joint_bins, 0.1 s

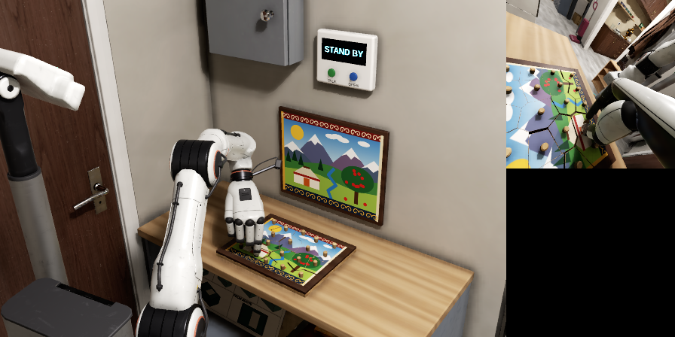R joints -17 39 76 -58 130 117, 565 84 42, -4 -3 -100, -83 -56 5, 2, tips 21 50 176, 23 84 178, 9 63 92, -14 59 82, -31 59 74. Torso joints 435. Base. Camera -583 -567 952, 78 44 -45, 47 -88 -5

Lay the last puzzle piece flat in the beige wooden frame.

128 126 128 126 131 125 14 128 130 128 128 127 128 128 128 128 128 128 128 127 129 130 128 128 128 128
